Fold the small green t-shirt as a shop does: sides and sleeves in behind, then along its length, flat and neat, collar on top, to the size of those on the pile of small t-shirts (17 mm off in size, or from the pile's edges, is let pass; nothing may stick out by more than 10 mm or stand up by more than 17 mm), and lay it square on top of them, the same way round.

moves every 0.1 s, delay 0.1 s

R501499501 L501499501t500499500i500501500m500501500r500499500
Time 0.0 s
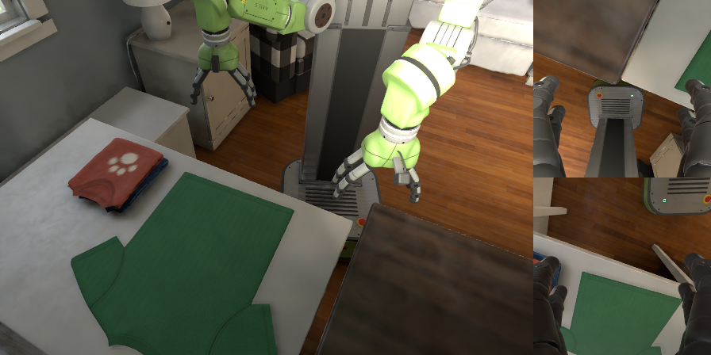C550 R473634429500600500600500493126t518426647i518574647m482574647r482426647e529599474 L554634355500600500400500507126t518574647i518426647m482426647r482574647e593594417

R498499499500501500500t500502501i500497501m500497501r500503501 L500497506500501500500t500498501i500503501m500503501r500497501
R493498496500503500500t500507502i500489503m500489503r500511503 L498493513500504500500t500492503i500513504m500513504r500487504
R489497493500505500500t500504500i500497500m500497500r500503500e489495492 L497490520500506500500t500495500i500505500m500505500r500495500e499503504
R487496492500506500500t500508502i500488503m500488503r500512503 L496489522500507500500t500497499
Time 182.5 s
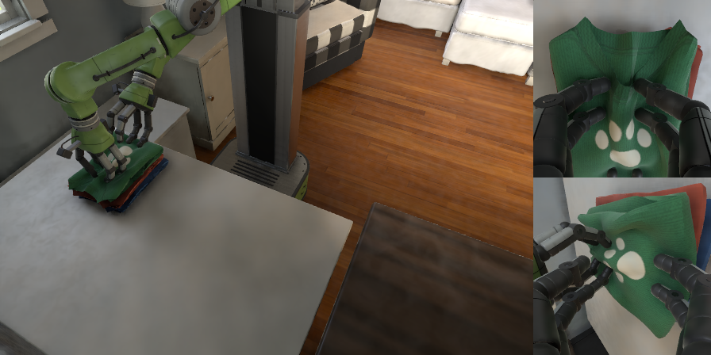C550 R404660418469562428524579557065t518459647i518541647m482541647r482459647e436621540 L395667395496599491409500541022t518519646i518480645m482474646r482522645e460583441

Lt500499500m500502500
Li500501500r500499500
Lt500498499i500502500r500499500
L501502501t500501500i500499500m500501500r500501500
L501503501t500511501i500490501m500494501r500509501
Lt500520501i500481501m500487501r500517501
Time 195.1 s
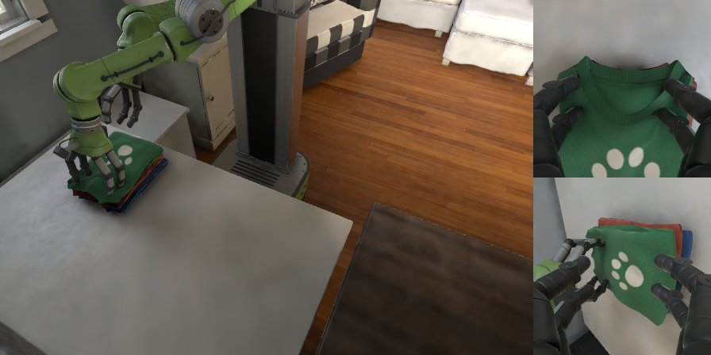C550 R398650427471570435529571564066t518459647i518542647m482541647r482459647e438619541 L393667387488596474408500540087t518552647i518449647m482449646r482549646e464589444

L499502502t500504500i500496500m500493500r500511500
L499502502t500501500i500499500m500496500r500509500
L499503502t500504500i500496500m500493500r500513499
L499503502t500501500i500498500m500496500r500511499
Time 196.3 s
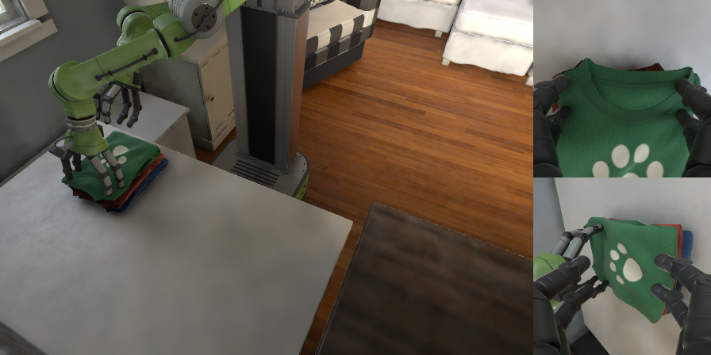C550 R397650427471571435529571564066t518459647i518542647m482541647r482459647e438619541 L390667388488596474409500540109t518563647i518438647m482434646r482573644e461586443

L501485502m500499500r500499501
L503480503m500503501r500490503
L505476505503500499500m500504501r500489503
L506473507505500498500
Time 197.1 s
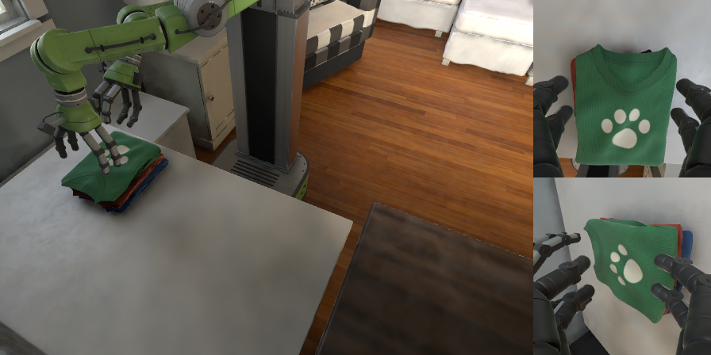C550 R397650427471571435529571564066t518459647i518542647m482541647r482459647e438619541 L393650392491598482409499541113t518565647i518435647m482435647r482565647e464585445

L504493503502500499500
hold
hold
hold
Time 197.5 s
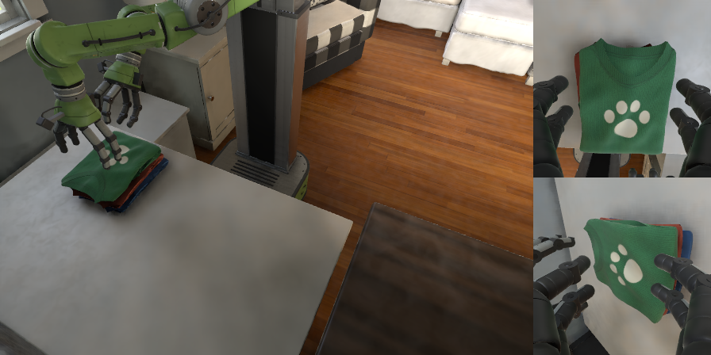C550 R397650427471571435529571564066t518459647i518542647m482541647r482459647e438619541 L394648393493598484409500541113t518565647i518435647m482435647r482565647e464584444

L504500503t500496500i500504500m500505500r500495500
L507501507501500499500t500493500i500507500m500508500r500492500
L509503509502500499500t500489500i500511500m500512500r500488500
L509502509503500499500t500491500i500511500m500512500r500488500
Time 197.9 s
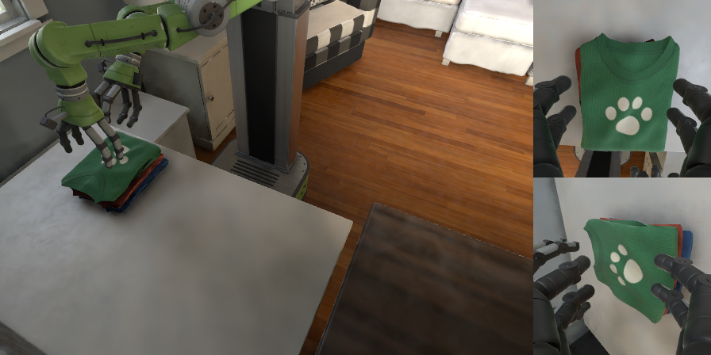C550 R397650427471571435529571564066t518459647i518542647m482541647r482459647e438619541 L395648395494599485409500541104t518560647i518440647m482440647r482559647e465585445

L510505510503500499500t500493500i500511500m500512500r500488500
L509506510503500499500t500496500i500511500m500512500r500488500
L509508510503500498500t500495500i500511500m500512500r500488500
L508508509503500498500t500494500i500511500m500512500r500488500
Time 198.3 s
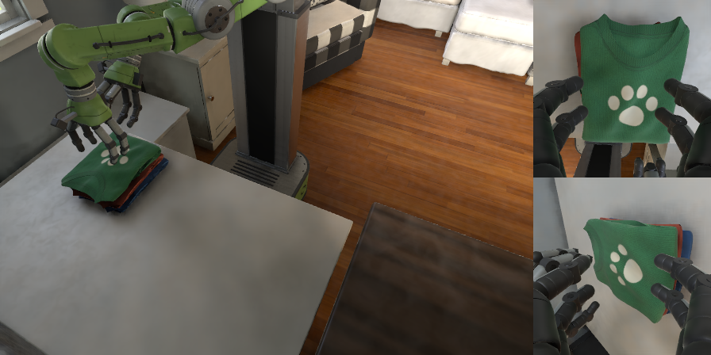C550 R398650427471571435529571564066t518459647i518542647m482541647r482459647e438619541 L399651399495599489409500541082t518551647i518453647m482455647r482545647e467588447

L508509508504500498500t500492500i500512500m500512500r500488500
L507510507t500491500i500512500m500512500r500488500
L505510505502500499500t500491500i500512500m500512500r500488500
L504510504502500499500t500490500i500512500m500512500r500488500
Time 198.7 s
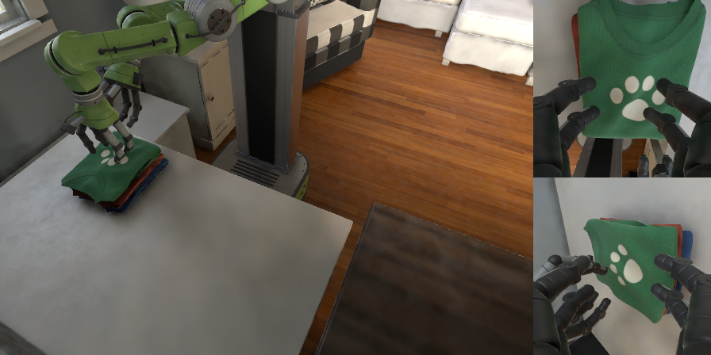C550 R397650427471571435529571564066t518459647i518542647m482541647r482459647e438619541 L401655402498600494409500541059t518542647i518467647m482468647r482531647e468590447

L504510502t500488500i500512500m500505500r500495500
L504510502t500488500i500506500m500505500r500495500
L502509502t500487500i500505500m500504500r500496500
L501508501t500496499i500506499m500507499r500493499
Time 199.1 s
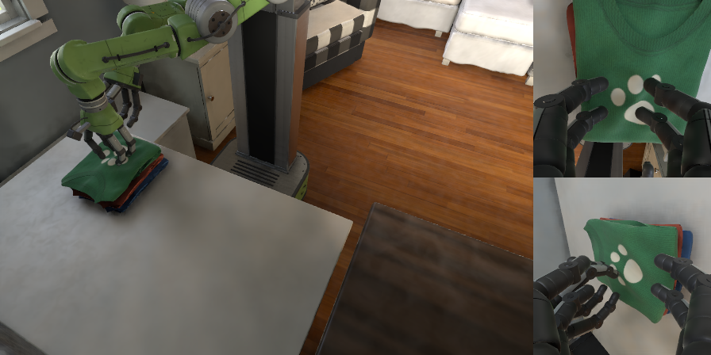C550 R397650427471571435529571564066t518459647i518542647m482541647r482459647e438619541 L402659403499600495409501541034t518528647i518478647m482477647r482523647e469591447

L501510501t500490496i500518494m500518494r500482494
L501511500t500498500i500502500m500501500r500499500
L501510501t500491498i500508497m500508497r500492497
L502509501t500501502i500491503m500491503r500509503
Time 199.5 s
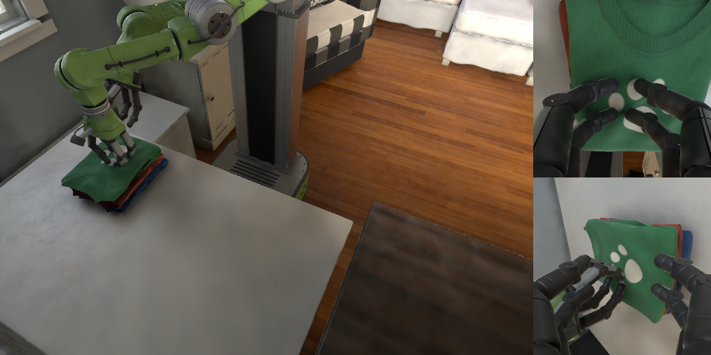C550 R397650427471571435529571564066t518459647i518542647m482541647r482459647e438619541 L402664403499600495409501541016t518520645i518488645m482487644r482513644e468592447

L502507501
L501506500i500492502
L501505500
L501504500i500497500m500496501
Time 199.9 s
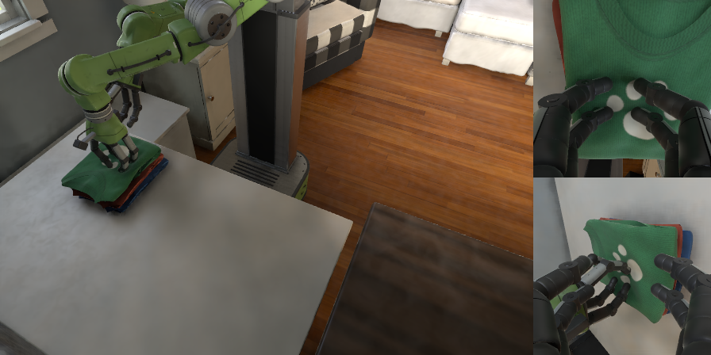C550 R398650427471570435529571564066t518459647i518542647m482541647r482459647e438619541 L402667403498600495409501541021t518519646i518482646m482483646r482518646e468592447

L502504501
L502504501i500497501m500495502
Lt500502500i500497501r500503500
Li500496501m500494502r500503501
Li500496501
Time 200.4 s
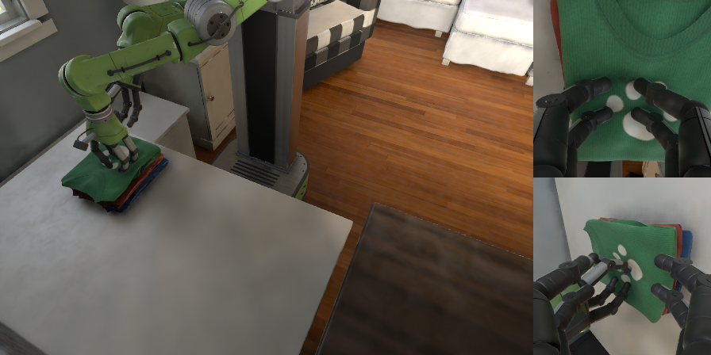C550 R398650427471570435529571564066t518459647i518542647m482541647r482459647e438619541 L402667403498600495409500541023t518520646i518481646m482482646r482519646e468592447

Lm500494502r500504501
Lm500494502
Li500496502m500493502r500504501
L503501500t500501501
L503498500
L503494500m500493502
L502489501m500494502r500502501
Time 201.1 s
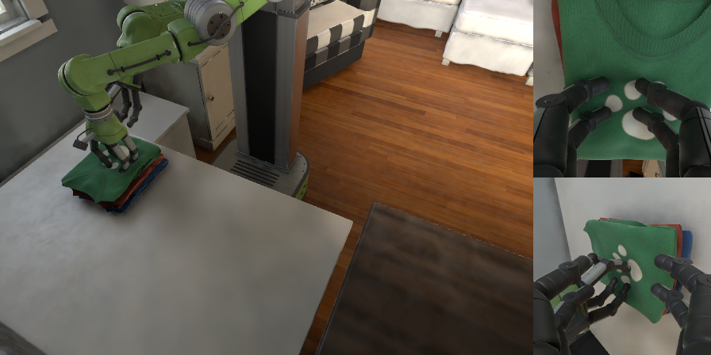C550 R397650427471571435529571564066t518459647i518542647m482541647r482459647e438619540 L402667403498600495409500541026t518521647i518479647m482480646r482521647e468592447

L502483501i500499500r500501501
L501479500t500502500i500499499m500497500r500501500
L496476495498500501500t500507500i500495499m500496499r500506500
L491474490496500502500t500502499i500500499m500502498r500500499
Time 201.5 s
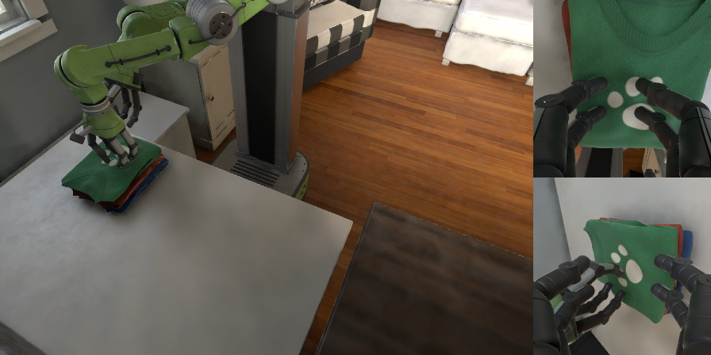C550 R398650427471571435529571564066t518459647i518542647m482541647r482459647e438619541 L403661403498600495409500541028t518521647i518477648m482475648r482523648e469592447

L487474486495500502500t500505499i500495499m500498499r500505499
L485475483494500502500t500501500i500498500m500500499r500501500
L487480483495500502500t500507500i500492500m500493500r500508500
L490486486496500503500t500503500i500497500m500497500r500503500
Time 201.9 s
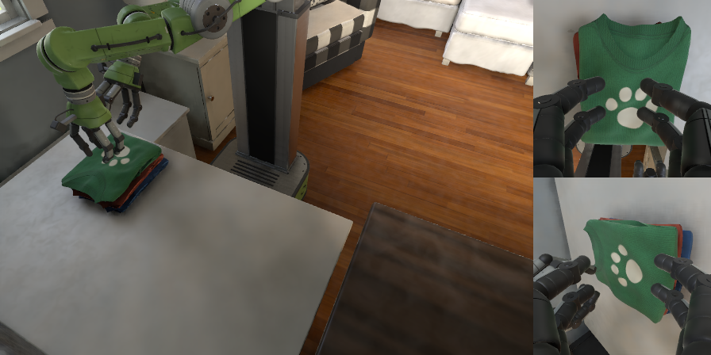C550 R397650427471571435529571564066t518459647i518542647m482541647r482459647e438619541 L397650397495599488409501541037t518527646i518473646m482473647r482526647e466586446

L494490491497500502500t500507500i500493500m500493500r500508500
L498493496t500510500i500490500m500489500r500511500
L500496499t500515500i500485500m500484500r500516500
Lt500518500i500482500m500482500r500518500
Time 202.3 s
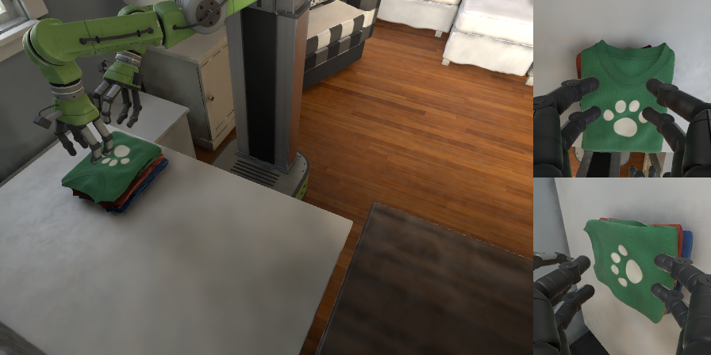C550 R397650427471571435529571564066t518459647i518542647m482541647r482459647e438619541 L394646393493599484409500541051t518534647i518467647m482466647r482534647e463583444

Li500486500
Lm500492500
hold
Rt500497500i500502500m500503500r500497500 L503498501i500499500m500499500
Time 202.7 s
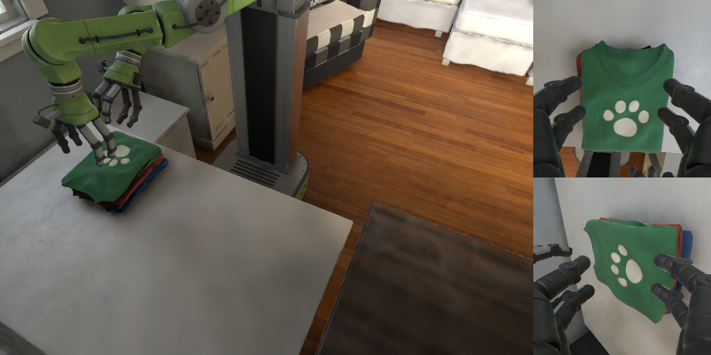C550 R397650427471571435529571564066t518459647i518542647m482541647r482459647e438619541 L394646393493598484409500541086t518551647i518449647m482449647r482551647e463583444

R500496502t500496500i500503500m500504500r500496500 L507493502499500501500
R499492504500501500500t500497500i500502500m500503500r500497500 L512488504498500501500t500502500i500498500m500498500r500502500
R499490506t500493500i500507500m500507500r500493500 L517484506497500501500t500505500i500495500m500495500r500505500
R499488507500501500500t500497500i500503500m500503500r500497500 L520482508497500501500t500502500i500497500m500497500r500503500
